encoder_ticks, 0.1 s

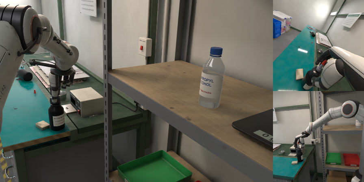R joints -104 52 63 32 31 -48, -235 794 174, -20 5 -98, -45 88 14, 52, tips 21 29 177, 34 102 178, 9 103 178, -14 57 94, -30 56 84. Torso joints 530. Camera 368 -183 625, -20 91 -36, 97 23 3
869,2637,2770,2407,2402,1497,52,21,29,177,34,102,178,9,103,178,-14,57,94,-30,56,84,530

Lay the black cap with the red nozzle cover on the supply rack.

870,2638,2768,2418,2408,1472,49,21,30,177,34,101,178,9,102,178,-14,57,93,-30,56,84,530
